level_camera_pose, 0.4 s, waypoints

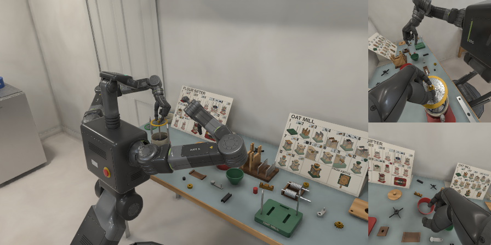R 60 729 1314, -17 94 29, 86 0 50, 18, tips 15 24 124, 15 70 126, 6 43 74, -10 40 66, -21 39 59. L -189 744 1508, -30 89 -35, -74 2 67, 3, tips 16 -37 124, 15 -67 125, 6 -44 67, -10 -41 60, -21 -40 54. Base. Camera 991, -3 46 89, 100 6 0
R515682579483594529586500550018t500500500i500500500m500500500r500500500l500500500 L453686627470589465426502567003t500500500i500500500m500500500r500500500l500500500 B500500500

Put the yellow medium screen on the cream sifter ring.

Ri500499499r500500499 L452696627470589465426502567000t500496499i500505499
